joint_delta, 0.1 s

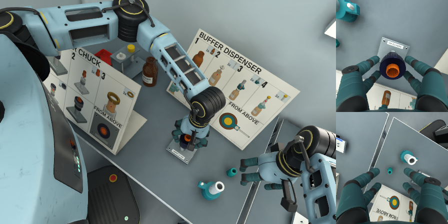R joints 114 43 -119 91 -73 78 76, 519 -226 200, 0 0 -100, -83 56 0, 49, tips 19 -33 131, 19 32 131, -19 33 131, -19 -33 131. L joints 90 11 -102 87 -90 78 -146, 442 -22 102, -1 0 -100, -74 68 1, 52, tips 19 34 130, 19 -34 131, -19 -33 131, -19 33 131. Torso joints 709. Base. Camera 196 -196 695, 32 42 -85, 89 -44 12

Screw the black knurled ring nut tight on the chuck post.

R500500500499500500500501t500500500i500500500m500500500r500500500 L500503501506495498878502t499501501i500498500m500498501r500502501 B500500500
